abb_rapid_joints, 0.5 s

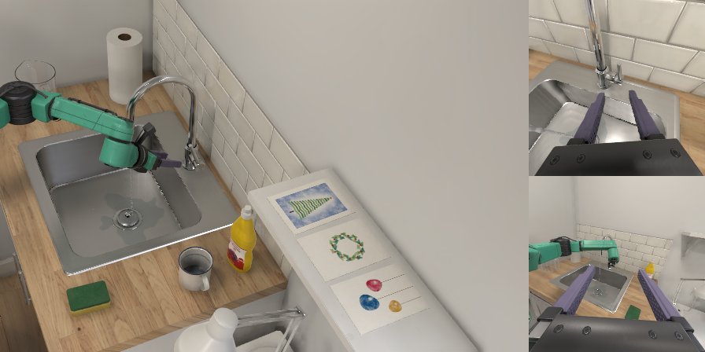R joints 25 40 0 144 -91 58 -6, 317 12 1279, 39 92 -7, 92 -38 4, 80. L joints 75 72 -71 79 -147 77 81, 540 554 1043, 35 73 -59, 92 -37 9, 44. Torso joints 804. Camera 1007 -628 2261, -12 71 -70, 95 29 13
T_ROB_R: MoveAbsJ [25.0,39.7,-0.2,143.9,-91.1,58.4,-5.6], vmax, fine, tool0;
T_ROB_R: g_MoveTo 80.0;
T_ROB_L: MoveAbsJ [75.3,71.5,-71.2,78.7,-146.8,76.6,81.4], vmax, fine, tool0;
T_ROB_L: g_MoveTo 44.3;
Set_torso [804.0];

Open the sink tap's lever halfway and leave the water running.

T_ROB_R: MoveAbsJ [25.1,39.8,-0.3,143.9,-91.2,58.4,-5.6], vmax, fine, tool0;
T_ROB_L: MoveAbsJ [75.5,74.1,-69.3,86.2,-138.8,84.3,81.4], vmax, fine, tool0;
